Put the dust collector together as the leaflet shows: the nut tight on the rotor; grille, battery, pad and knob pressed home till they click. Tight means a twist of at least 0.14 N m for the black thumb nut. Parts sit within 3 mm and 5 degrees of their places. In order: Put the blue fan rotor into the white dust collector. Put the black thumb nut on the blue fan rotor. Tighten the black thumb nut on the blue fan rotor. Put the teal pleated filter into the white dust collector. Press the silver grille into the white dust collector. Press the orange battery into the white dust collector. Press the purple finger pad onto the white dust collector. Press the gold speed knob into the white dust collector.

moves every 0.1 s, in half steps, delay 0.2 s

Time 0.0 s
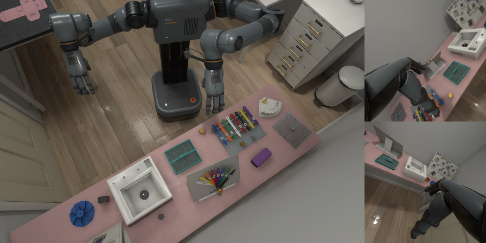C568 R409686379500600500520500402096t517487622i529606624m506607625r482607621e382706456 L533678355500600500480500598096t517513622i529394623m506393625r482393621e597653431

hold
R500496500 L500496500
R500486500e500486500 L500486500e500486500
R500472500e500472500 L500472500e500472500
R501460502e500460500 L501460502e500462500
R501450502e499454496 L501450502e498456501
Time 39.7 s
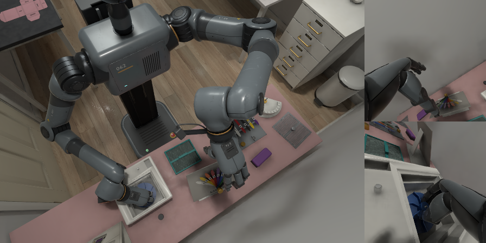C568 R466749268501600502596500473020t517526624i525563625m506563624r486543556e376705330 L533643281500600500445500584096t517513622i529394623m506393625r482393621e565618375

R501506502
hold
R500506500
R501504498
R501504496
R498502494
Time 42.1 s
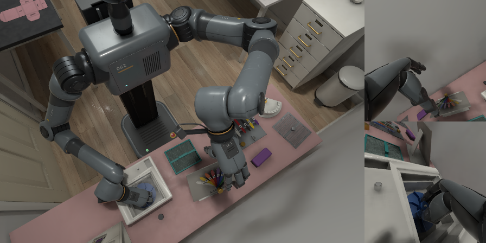C568 R466749267502600502596499473020t518527624i525564625m506563624r486543556e376705330 L533643281500600500445500584096t517513622i529394623m506393625r482393621e565618375

R491504496
R489502497
R492502500
R496504501
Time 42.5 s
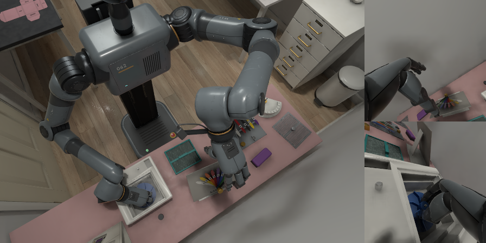C568 R465749267502600502596499473020t517528624i525565625m506564625r486543556e375705330 L533643281500600500445500584096t517513622i529394623m506393625r482393621e565618375

R498506501t501515495i499486495m500492497
hold
R496508499
R496508499
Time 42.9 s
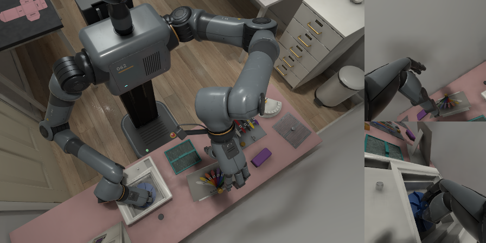C568 R465749268502600502596499473020t517528623i525565625m506565625r486543556e375705331 L533643281500600500445500584096t517513622i529394623m506393625r482393621e565618375

R492504502
R494504500
R498506499
hold
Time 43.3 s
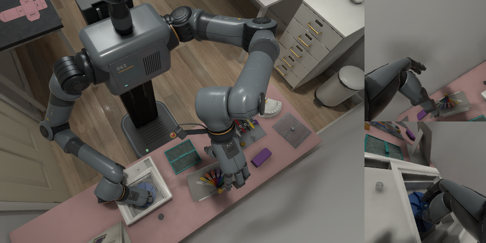C568 R465749268502600502596499473020t517528623i525565625m506565624r486543556e375705331 L533643281500600500445500584096t517513622i529394623m506393625r482393621e565618375

R496508499
R498508501
R496508501
R494506502t501517496i499488497m500494498
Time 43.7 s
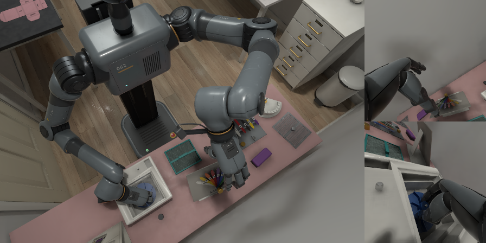C568 R466749268502600502596499473020t517527623i525564624m506564624r486543556e375705331 L533643281500600500445500584096t517513622i529394623m506393625r482393621e565618375

hold
R496506501
R498506501
R498508501
hold
R497506503
R495504506
R493504506
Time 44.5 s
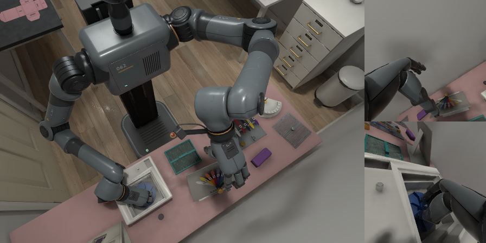C568 R466749268502600502596499473020t516528624i525564625m506565624r486543556e375705331 L533643281500600500445500584096t517513622i529394623m506393625r482393621e565618375

R493502506
R497502505t503516495m500492497
R501504504
hold
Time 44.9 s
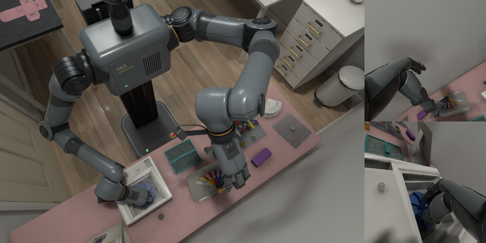C568 R465749268502600502596499473020t515528623i525565625m506566625r486543556e375705331 L533643281500600500445500584096t517513622i529394623m506393625r482393621e565618375

R499506502
R499508502
hold
R497506505
R498504507
hold
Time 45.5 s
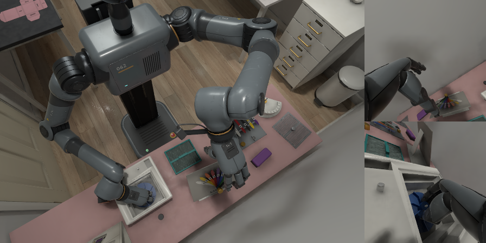C568 R466749268502600502596499473020t516528623i525564625m506565624r486543556e375705331 L533643281500600500445500584096t517513622i529394623m506393625r482393621e565618375

Rt504516495
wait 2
R500498500500500500500
hold
R499500502
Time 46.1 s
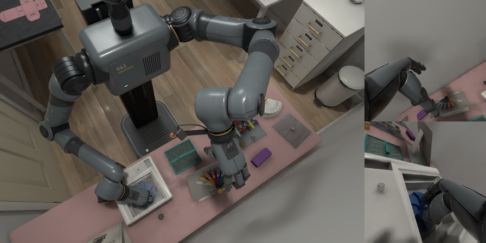C568 R466749268502600502596499473020t516528623i525564625m506565624r486543556e375705331 L533643281500600500445500584096t517513622i529394623m506393625r482393621e565618375

R499500502
R500500500
hold
hold
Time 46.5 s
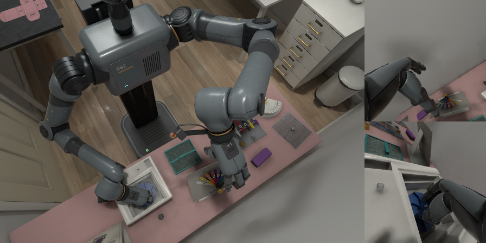C568 R466749268502600502596499472020t517527623i525564625m506564624r486543556e375705331 L533643281500600500445500584096t517513622i529394623m506393625r482393621e565618375

hold
Rt503514497i499490497m500495498
Rt501505499i500496499m500498499
Rt500499500i500501500m500501500
Rt500499500
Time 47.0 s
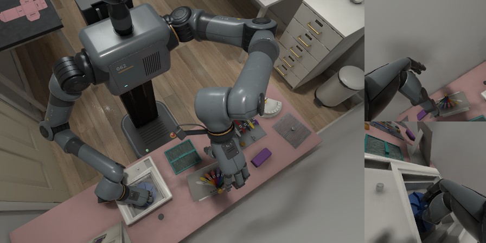C568 R466749268502600502596499473021t517527623i525564625m506564624r486543556e375705331 L533643281500600500445500584096t517513622i529394623m506393625r482393621e565618375

Rt500498500i500502500m500502500
Rt500498500i500502500m500502500
Rt500495500i501506500m500506500r500500501
Rt500493500i501509499m500506500r500499505
Ri501506499r500497507
Rt500498500i500502500r500498507
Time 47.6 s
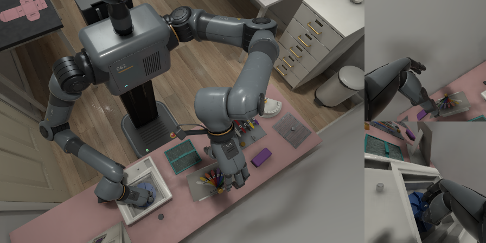C568 R466749268502600502596499473030t517523623i526569625m506569624r486543557e375705331 L533643281500600500445500584096t517513622i529394623m506393625r482393621e565618375

Rt500501500r500499505
Rt500502500r500500503
Ri500499500r500500502
hold
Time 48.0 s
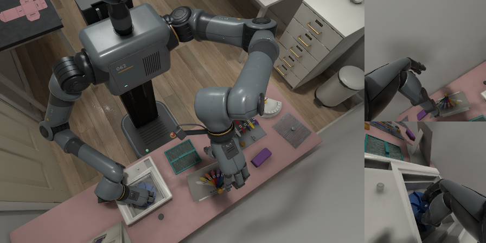C568 R466749268502600502596499472037t517520623i526573625m506573624r487540565e375705331 L533643281500600500445500584096t517513622i529394623m506393625r482393621e565618375

Rr500500501
R500498500
R501490502501498502500
R501478504499498502500
R503458503499496502500
R504442499499494502500
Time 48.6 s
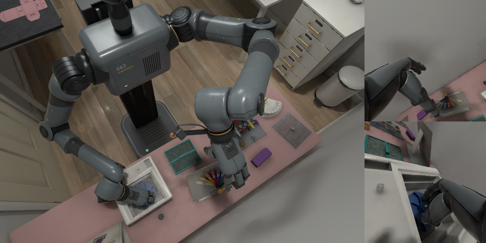C568 R466748268501600502596500473036t517521623i526573625m506573624r487540567e375704330 L533643281500600500445500584096t517513622i529394623m506393625r482393621e565618375

R507436494499492502500
R509438489501488502500
R515442481500484500500
R522448475500480500500
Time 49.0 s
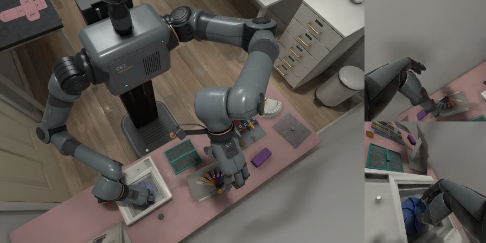C568 R467736267499600500598501478036t517521623i526573625m506573624r487540567e375701324 L533643281500600500445500584096t517513622i529394623m506393625r482393621e565618375

R521454473500480500500
R519460473500482500500
R515470479500486500500
R510478485500490500500
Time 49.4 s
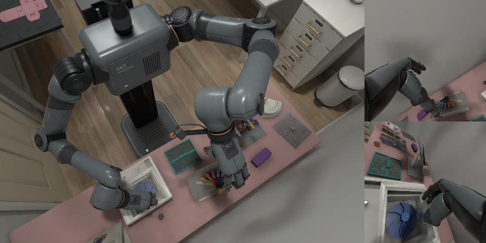C568 R471725262499600500600501492036t517521623i526573625m506573624r487540567e380696314 L533643281500600500445500584096t517513622i529394623m506393625r482393621e565618375

R506488492
hold
hold
hold
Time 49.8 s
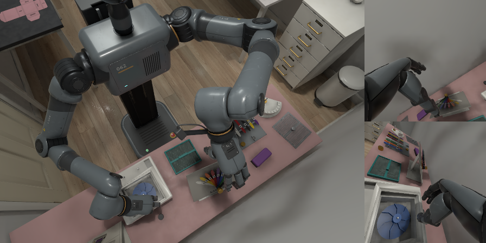C568 R473721259499600500600501498036t517521623i526573625m506573624r487540567e382695310 L533643281500600500445500584096t517513622i529394623m506393625r482393621e565618375

Rt500497501i500504501m500497499
Rt500488502i501514502m500484489
Rt500476501i502525501m500473471
Rt500472498i502525499m500476460
Rt501478496i502518496m500488464
Rm500497479
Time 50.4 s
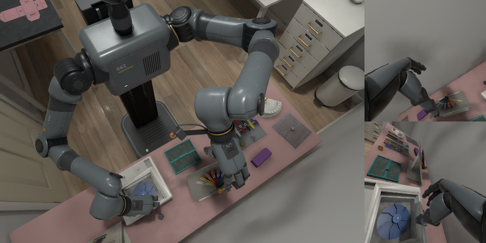C568 R473721259499600500600501498052t516503625i528593627m506550604r487540567e382695310 L533643281500600500445500584096t517513622i529394623m506393625r482393621e565618375

hold
Rt500498500m500500497
hold
Rt499508502i500501500
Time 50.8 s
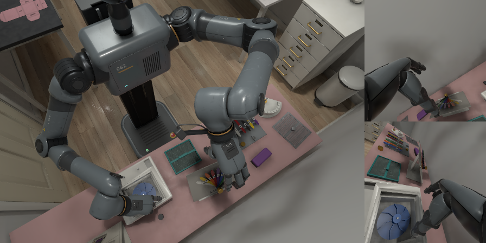C568 R473721259499600500600501498069t517487622i529601625m506544576r487540567e382695311 L533643281500600500445500584096t517513622i529394623m506393625r482393621e565618375

R506504492500496500500t500512502i500495500
R514510483500492500500t500514502i499490500
R523516472500488500500t500510501i499489500
R529520464500484500500t500506500i499491499
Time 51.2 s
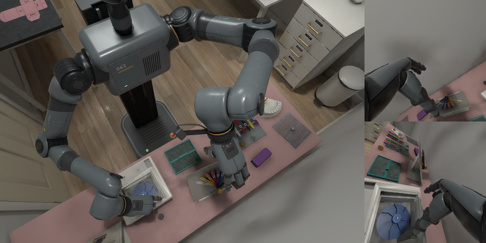C568 R474721258499600500600501500060t517494623i528598626m506544575r487540567e384695309 L533643281500600500445500584096t517513622i529394623m506393625r482393621e565618375

R534522459500482500500i499490500
R536522458499482498500t500503498i499489500
R531520462499484498500t500508499i500495500
R525516470500486500500t500511500i500496500
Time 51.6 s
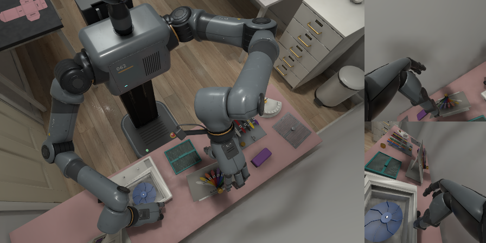C568 R480726250499600500599501512045t517503624i527584625m506544575r487540567e395693302 L533643281500600500445500584096t517513622i529394623m506393625r482393621e565618375

R518510476500490500500t500501500i500497499
R514506483500492500500t500505500i499490499m500500498r500500498
R507504490t500501500i500499500m500499500r500499500
Rt500503500m500500501r500500501
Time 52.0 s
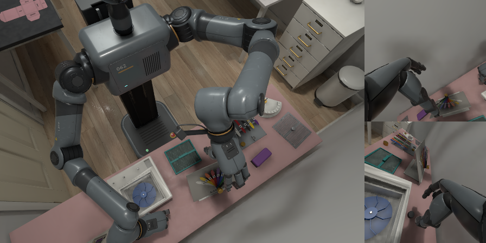C568 R485729244499600501598501522034t517510624i526578625m506544575r487540567e403691298 L533643281500600500445500584096t517513622i529394623m506393625r482393621e565618375

R500500500t499503500m500500501r500500501
hold
Rt500501500i500498500
R500506500i500499500
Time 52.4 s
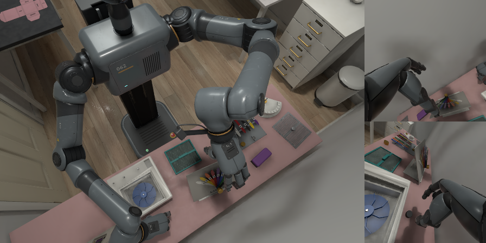C568 R486730243499600501597501523030t517514624i526577625m506544575r487540567e403691298 L533643281500600500445500584096t517513622i529394623m506393625r482393621e565618375

R500516500t501505500i500495500m500500499r500500499
R502528501t500501500i500499500m500501500r500501500
R502534501t500503500i500497500m500500501r500500501
R501534502t500509499i499491499m500500498r500500499
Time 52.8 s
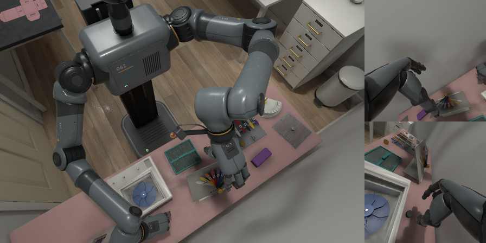C568 R486732243499600501597501523026t517516624i526574625m506544574r487540566e404691298 L533643281500600500445500584096t517513622i529394623m506393625r482393621e565618375

R501530502498500499500t500501500i500499500m500499500r500499500
R501524502t499500500i500502500
R500516500t500497500m500500501
R500508500
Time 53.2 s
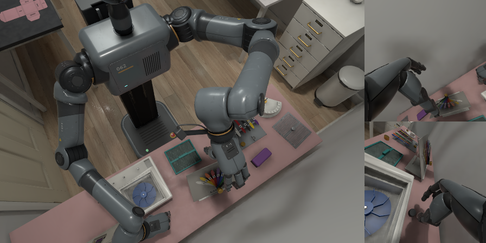C568 R487739243500600500597500523020t517521623i526570625m506544574r487540566e404693300 L533643281500600500445500584096t517513622i529394623m506393625r482393621e565618375

hold
hold
hold
R500500500
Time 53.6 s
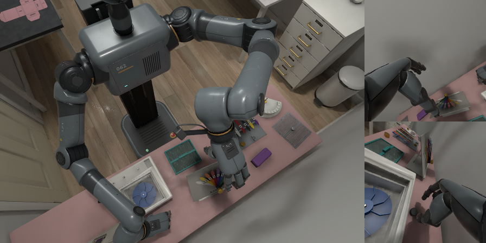C568 R487741243500600500597500523024t517519623i526574625m506544575r487540567e405694300 L533643281500600500445500584096t517513622i529394623m506393625r482393621e565618375

R500506500
R500510500
R500510500
R500510500
R500512500
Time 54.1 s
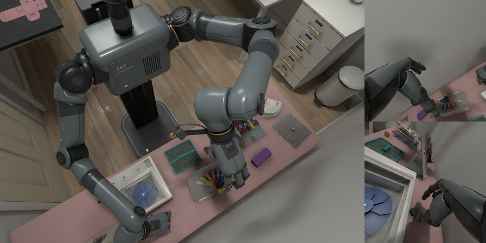C568 R487742243500600500597500523024t517519623i526574625m506544575r487540567e405694300 L533643281500600500445500584096t517513622i529394623m506393625r482393621e565618375

R500512500
R500512500
R500510500
R500510500
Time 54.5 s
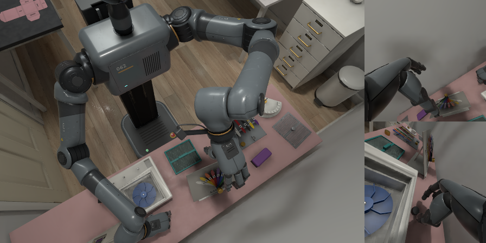C568 R487745243500600500597500523024t517519623i526574625m506544575r487540567e405694300 L533643281500600500445500584096t517513622i529394623m506393625r482393621e565618375

R498510501
R498510501
R498512501
R500512500
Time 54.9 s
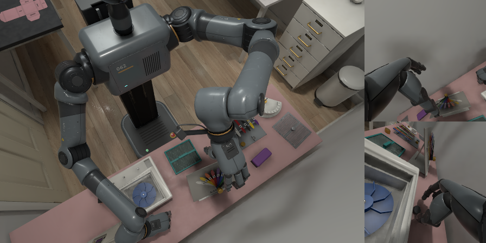C568 R486747243500600500597500523024t517519623i526574625m506544575r487540567e406695301 L533643281500600500445500584096t517513622i529394623m506393625r482393621e565618375

R500512500
R500512500
R500512500
R500512500
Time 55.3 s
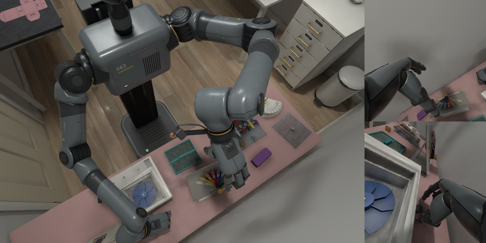C568 R486750243500600500597500523024t517519623i526574625m506544575r487540567e406696301 L533643281500600500445500584096t517513622i529394623m506393625r482393621e565618375

R502512501
R502510501
R501510502
R500510500
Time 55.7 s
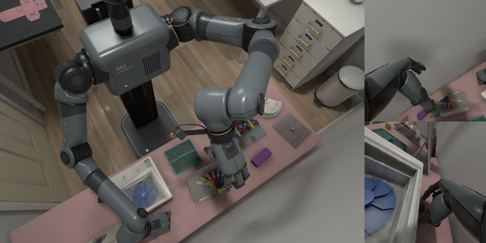C568 R487752243500600500597500523024t517519623i526574625m506544575r487540567e407696302 L533643281500600500445500584096t517513622i529394623m506393625r482393621e565618375

R500510500
hold
hold
hold
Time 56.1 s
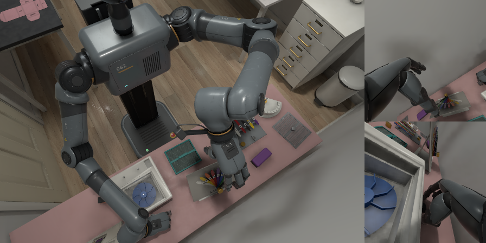C568 R487754243500600500597500523024t517519623i526574625m506544575r487540567e408696302 L533643281500600500445500584096t517513622i529394623m506393625r482393621e565618375

R499498498t500504500i500496500
Rt500505500i500495500
R501498498
Rt500504500i500495500
Rt500503500i500495500
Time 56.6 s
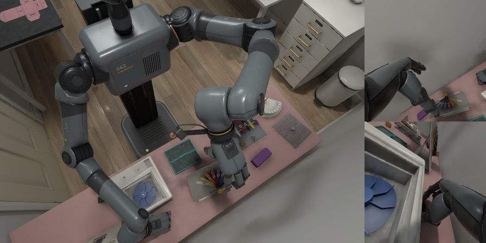C568 R487754243500600500597500523017t517523623i526569625m506544575r487540567e408696302 L533643281500600500445500584096t517513622i529394623m506393625r482393621e565618375

Rt500503500i500495500
Rt500503500i500495500
Rt500504500i500495500
Rt500502500i500497499
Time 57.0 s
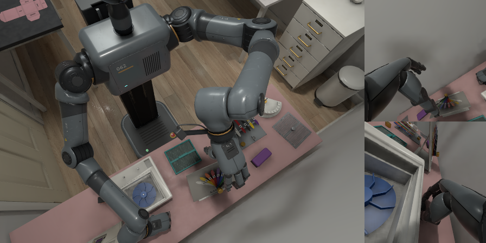C568 R487754243500600500597500523012t517525623i525565625m506544575r487540567e408696301 L533643281500600500445500584096t517513622i529394623m506393625r482393621e565618375

Rt501507498i500493497m500500498r500501498
Rt501512497i499488496m500500497r500500497
Rt501513497m500500497
Ri499488496m500500497r500500497
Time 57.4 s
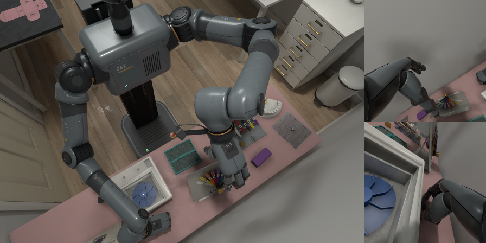C568 R487754243500600500597500523010t517527623i525563624m506544573r487540565e408696301 L533643281500600500445500584096t517513622i529394623m506393625r482393621e565618375

Rt502513497i499488496m500500497r500500497
Rt503513497m500500497r500500497
Rm500500497r500500497
R500498500
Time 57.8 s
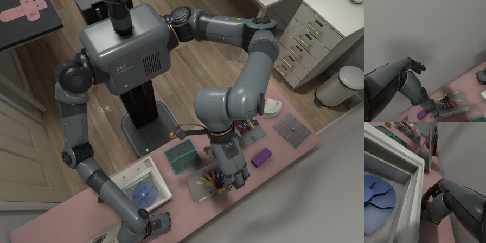C568 R487754243500600500597500523010t515527623i525562625m506544569r487540561e408696301 L533643281500600500445500584096t517513622i529394623m506393625r482393621e565618375

R500486500m500500497r500501497
R500470500
R498454501m500500497
R498442501m500501498r500501499
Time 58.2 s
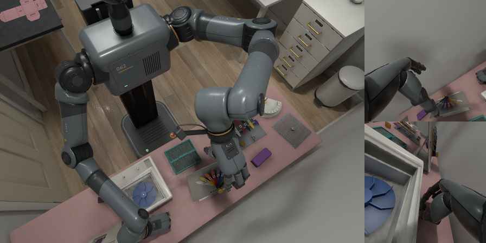C568 R487751242500600499597500523010t516527623i525562625m506544566r487541558e407696301 L533643281500600500445500584096t517513622i529394623m506393625r482393621e565618375

R501434502
R499432502
R494436508502504501500
R487438512502508501500
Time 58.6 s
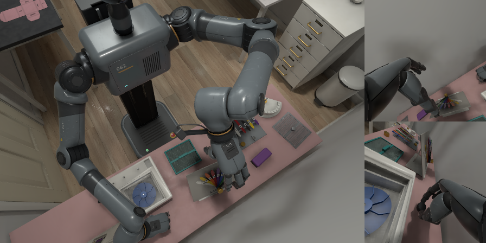C568 R487738243500600499597500523010t516527623i525562625m506545564r487542557e404693299 L533643281500600500445500584096t517513622i529394623m506393625r482393621e565618375

R480444525500512500500
R474452531500516500500
R469468538502520499500
R465482544502526499500
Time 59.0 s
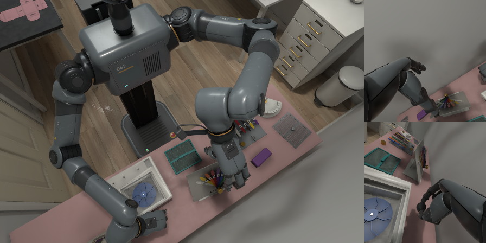C568 R483725247499600500599501514010t516527623i525562625m506545564r487542557e396692301 L533643281500600500445500584096t517513622i529394623m506393625r482393621e565618375

R460494547500530500500t504513497m500500499r500501499
R458500548500530500500
R458504548500530500500
R459508545502528499500
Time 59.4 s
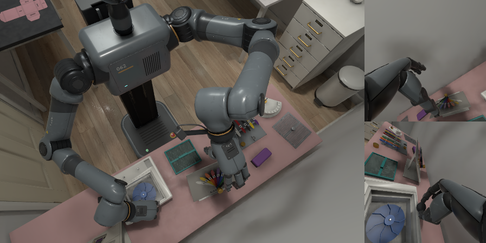C568 R474723257500600500600500493010t517527623i525562625m506545563r486543556e383696311 L533643281500600500445500584096t517513622i529394623m506393625r482393621e565618375

R469524536502524501500
R478538525501518502500
R487548514500510500500
R491550505
